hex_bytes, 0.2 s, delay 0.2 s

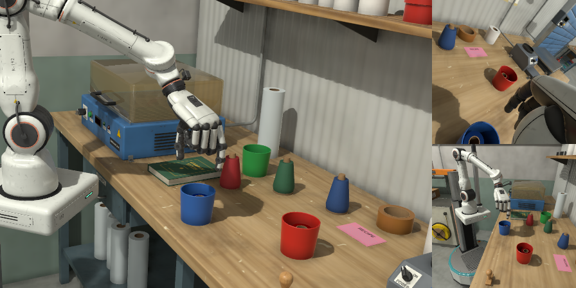R -6 533 1470, 0 100 0, 85 0 -52, 70, tips 22 5 176, 21 129 178, 9 62 105, -14 58 93, -30 56 84. Camera 715, 2 31 95, 100 -8 0

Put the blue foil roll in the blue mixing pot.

7BE79B6D3800800800805800800800800800800800800800800800800800800800
